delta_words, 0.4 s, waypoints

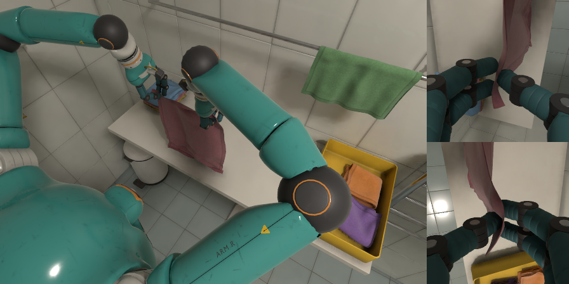R -9 496 463, 9 95 30, 51 -31 80, 0, tips 0 -5 142, 12 6 145, -12 7 145. L -179 494 571, 23 95 22, -51 31 -80, 0, tips 0 7 144, 12 -8 146, -12 -8 145. Base. Camera 1667, -2 79 61, 100 2 0

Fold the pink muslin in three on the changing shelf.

R left 7 up 5 near 13 tipaway 0t500507496i500493497m500492497 L left 8 up 4 near 13 tipaway 0t500489495i500509496m500509497 B500500500
